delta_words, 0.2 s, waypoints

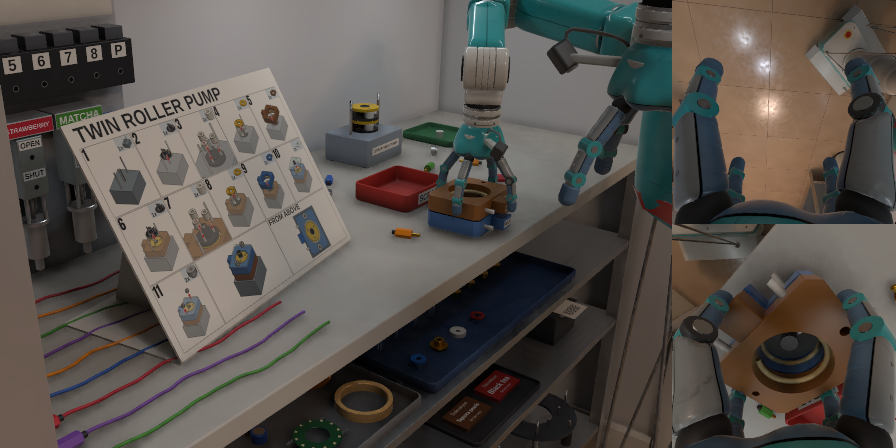R 237 433 1201, 0 100 1, -81 0 58, 114, tips 0 -64 125, 65 0 124, 0 64 125, -66 0 124. L 274 218 630, 0 100 0, -19 0 98, 126, tips 0 73 123, 73 0 123, 0 -73 123, -73 0 123. Base. Camera 484, 0 37 93, 100 -1 0

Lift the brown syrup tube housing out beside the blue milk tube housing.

R down 3 tipaway 0 close 15t500523502i461500500m500463500r541500501 L right 0 B500500500
